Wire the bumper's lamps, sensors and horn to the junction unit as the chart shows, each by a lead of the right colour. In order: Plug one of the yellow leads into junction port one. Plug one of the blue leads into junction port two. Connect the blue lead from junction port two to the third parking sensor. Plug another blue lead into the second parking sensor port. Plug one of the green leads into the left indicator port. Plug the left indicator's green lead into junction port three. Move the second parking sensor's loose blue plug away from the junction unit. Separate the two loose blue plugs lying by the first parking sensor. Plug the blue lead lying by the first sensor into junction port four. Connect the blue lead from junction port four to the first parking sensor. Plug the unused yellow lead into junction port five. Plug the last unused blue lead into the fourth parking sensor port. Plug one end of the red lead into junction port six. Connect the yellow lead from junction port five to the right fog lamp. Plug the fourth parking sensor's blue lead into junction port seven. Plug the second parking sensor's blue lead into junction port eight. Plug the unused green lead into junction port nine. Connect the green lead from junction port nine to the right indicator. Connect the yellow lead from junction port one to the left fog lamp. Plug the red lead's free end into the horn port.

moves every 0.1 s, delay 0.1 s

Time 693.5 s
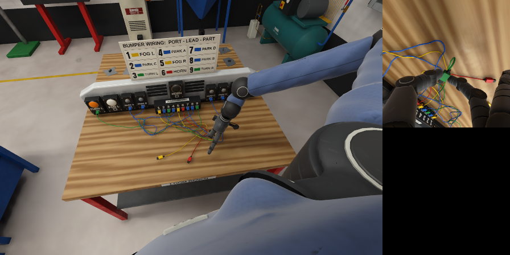C553 R534696391483597517458509410065t500481675i515625656m485514677e643557366 E470553

R537498517501511500500e523494476
R536498519501510499500
R537499519500510499500
R536498519500510500500
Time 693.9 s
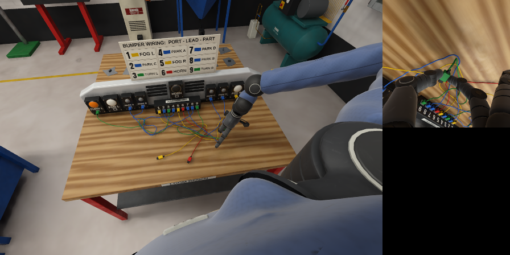C553 R550695399487597520443510418065t500481675i515625656m485514677e652555357 E470553

R536498519500510500500
R535498519501510500500
R536498519501510499500
R537499519500510499500
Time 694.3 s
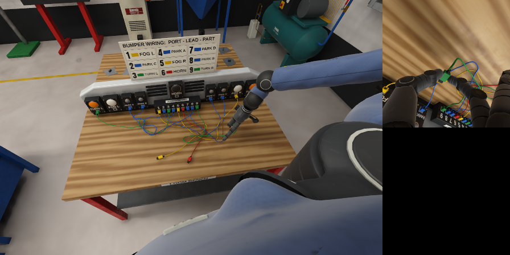C553 R565695407489597522432509427065t500481675i515625656m485514677e659554348 E470553

R536498519500510500500
R536498520501509500500
R536498521501508499500
R535498525500507499500
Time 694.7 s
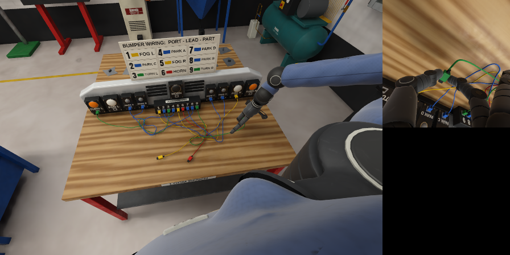C553 R581695416493597523422509438065t500481675i515625656m485514677e663553342 E470553

R536499534499504500500
R537499543499501501500
R538499551500499501500
R537499553499497501500
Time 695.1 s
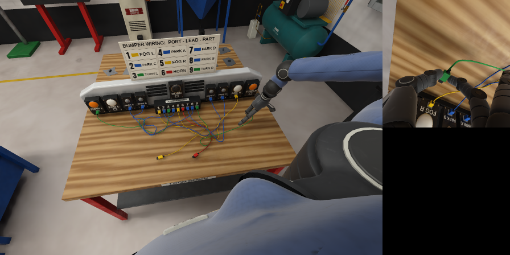C553 R597696431494597522418508443065t500481675i515625656m485514677e663553342 E470553

R535499552499497501500e483502525
R531499550500497501500e479500530
R521503543
R510507536501499499500
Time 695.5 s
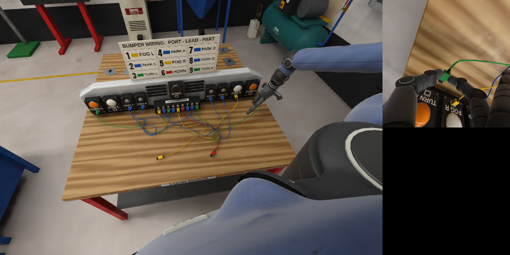C553 R612697454490598519421504439065t500481675i515625656m485514677e657554351 E470553

R502512527
R497511522
R497507511
R498501502501500500500
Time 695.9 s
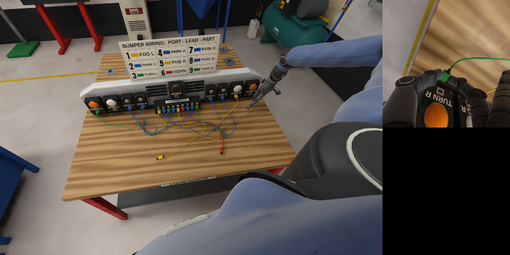C553 R614702467490598519422504438065t500481675i515625656m485514677e648556361 E470553

R500498498
hold
hold
hold
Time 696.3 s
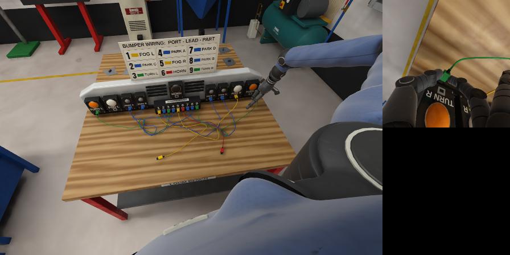C553 R614703469490597520422505438065t500481675i515625656m485514677e647556362 E470553

hold
hold
hold
hold
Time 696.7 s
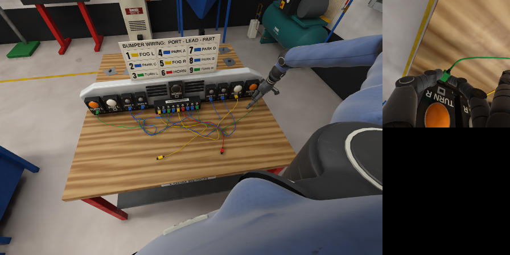C553 R614703469490597520422505438065t500481675i515625656m485514677e647556362 E470553

hold
hold
hold
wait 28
R494497501
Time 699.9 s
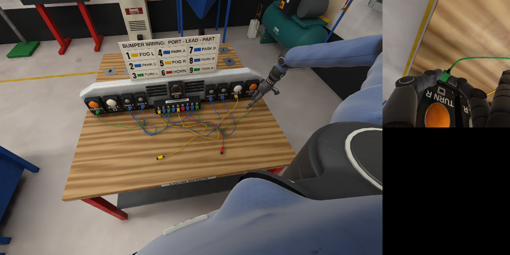C553 R614703469490597520422505438066t500481675i515626656m485514677e647556362 E470553

R488497504500500499500
R485497507501500498500
R487497507
R492497506
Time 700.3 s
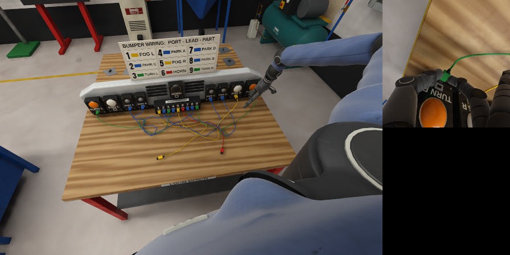C553 R609702471492597521422506438066t500481675i515626656m485514677e644556364 E470553

R496497506
hold
R498498500
hold
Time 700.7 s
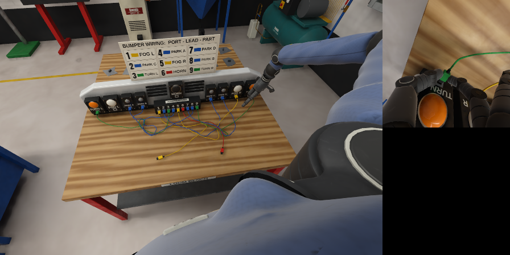C553 R608702473492598521422506438066t500481675i515626656m485514677e642557366 E470553

hold
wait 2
R500497498
hold
hold
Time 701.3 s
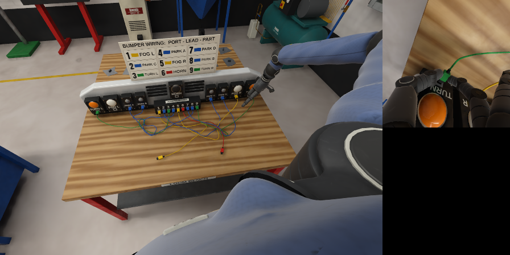C553 R608702473492597521422506438066t500481675i515626656m485514677e642557366 E470553

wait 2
R498497505500501499500
R497497511
R497498509
Rt500503502m500501501
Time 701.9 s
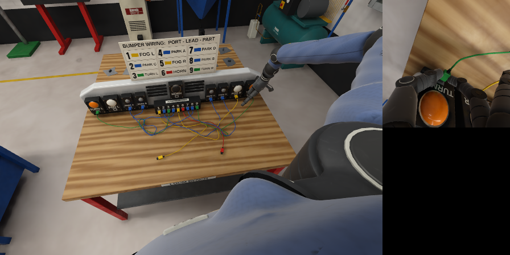C553 R607702476493598520421507439065t500482675i515626656m485514677e640557368 E470553

Rt500505503
Rt500508502m500499501
Rt500508501m500496500
Rt500507500m500493499
